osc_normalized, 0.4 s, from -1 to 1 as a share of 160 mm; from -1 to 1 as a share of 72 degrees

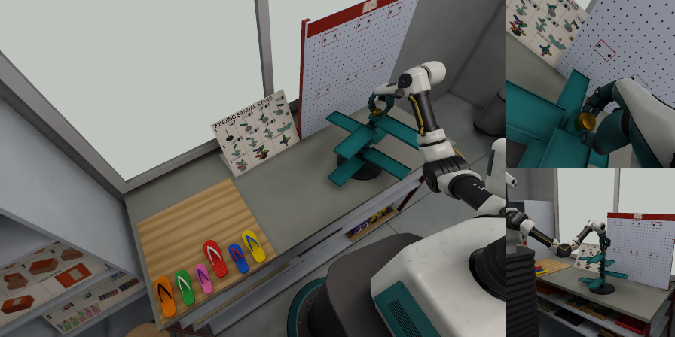R 593 -366 335, 0 0 -100, 96 28 0, 25, tips 13 27 124, 24 66 126, 6 67 125, -10 40 61, -21 40 55. Base. Camera 9 286 1025, 60 -11 -79, -33 -93 -12

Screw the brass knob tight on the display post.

[-0.001, 0.002, -0.002, -0.004, -0.001, -0.657, 0.80, 0.009, -0.002, 0.001, 0.000, 0.000, 0.000, 0.000, 0.000, 0.000, 0.001, 0.003, -0.018, -0.003, 0.000, -0.014, 0.000, 0.000, 0.000]
